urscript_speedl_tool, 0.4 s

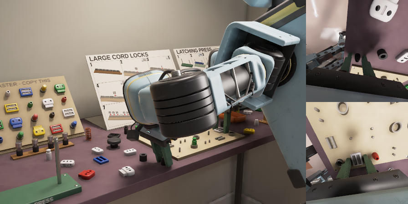R 239 375 1115, 0 100 0, -60 0 80, 39. L 30 382 861, 23 96 18, -61 0 80, 30. Base. Camera 397, 0 24 97, 100 0 0

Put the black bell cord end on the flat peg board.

speedl(in_tool([0.000, 0.000, 0.000, 0.00, 0.00, 0.00]), a=5) # right
rq_move(165) # right
speedl(in_tool([0.000, 0.000, 0.000, 0.00, 0.00, 0.00]), a=5) # left
rq_move(234) # left
set_base([0.000, 0.000, 0.000])
